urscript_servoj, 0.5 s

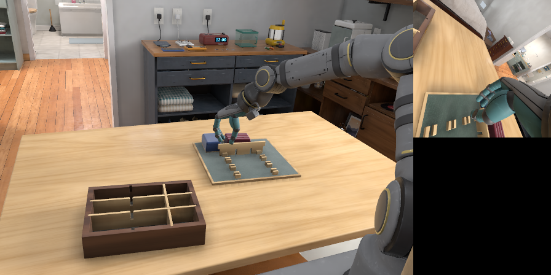R joints 40 43 53 92 -23 28 -28, 585 56 98, 5 -6 -100, 78 63 0, 18, tips 12 24 105, 18 54 105, 3 54 105. Torso joints 479. Base. Camera -178 414 503, 84 -33 -43, -34 -94 6
servoj([0.6928, 0.7438, 0.9193, 1.6108, -0.4090, 0.4890, -0.4854])
rq_move(199)
set_thumb([0.012, 0.024, 0.105])
set_index([0.018, 0.054, 0.105])
set_middle([0.003, 0.054, 0.105])
set_torso([0.479])
set_base([0.000, 0.000, 0.0000])

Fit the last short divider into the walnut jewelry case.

servoj([0.3150, 0.7086, 0.3635, 1.4359, -0.4397, 0.4123, 0.2232])
rq_move(200)
set_thumb([0.013, 0.024, 0.105])
